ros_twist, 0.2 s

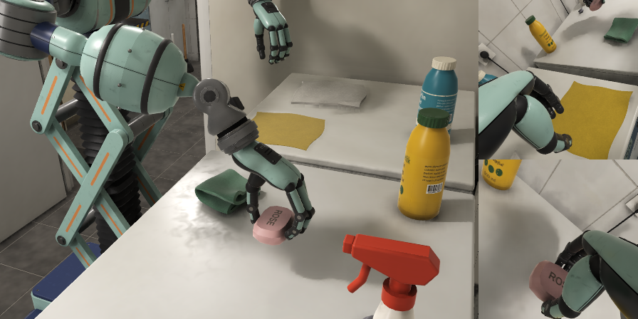R 687 -445 75, 0 -8 -100, 100 -1 0, 51, tips 15 13 124, 21 78 125, 4 79 125, -13 77 121. L 467 122 170, -1 -1 -100, -82 58 0, 34, tips 15 -23 125, 21 -71 125, 4 -71 125, -13 -72 121. Camera 898 -1069 526, -35 81 -46, 92 39 -2

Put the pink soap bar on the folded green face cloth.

right_twist: {linear: {x: -0.003, y: 0.002, z: 0.005}, angular: {x: 0.00, y: 0.00, z: 0.00}}
right_gripper: {position: 0.036}
right_thumb: {thumb_x: 0.000, thumb_y: 0.000, thumb_z: 0.000}
right_index: {index_x: 0.000, index_y: 0.000, index_z: 0.000}
right_middle: {middle_x: 0.000, middle_y: 0.000, middle_z: 0.000}
right_ring: {ring_x: 0.000, ring_y: 0.000, ring_z: 0.000}
left_twist: {linear: {x: 0.000, y: 0.000, z: 0.000}, angular: {x: 0.00, y: 0.00, z: 0.00}}
left_gripper: {position: 0.034}
left_thumb: {thumb_x: 0.000, thumb_y: 0.000, thumb_z: 0.000}
left_index: {index_x: 0.000, index_y: 0.000, index_z: 0.000}
left_middle: {middle_x: 0.000, middle_y: 0.000, middle_z: 0.000}
left_ring: {ring_x: 0.000, ring_y: 0.000, ring_z: 0.000}
